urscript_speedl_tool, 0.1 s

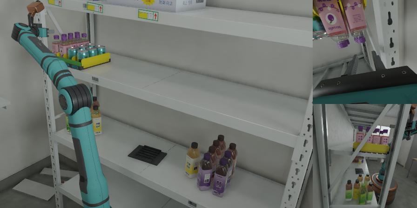R -608 345 1788, 32 11 94, -95 0 32, 41. Base. Camera 1043, 2 40 92, 100 -5 0

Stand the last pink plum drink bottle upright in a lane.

speedl(in_tool([0.056, 0.084, -0.186, -0.02, 0.34, 0.04]), a=5)
rq_move(160)
set_base([0.000, 0.000, 0.00])
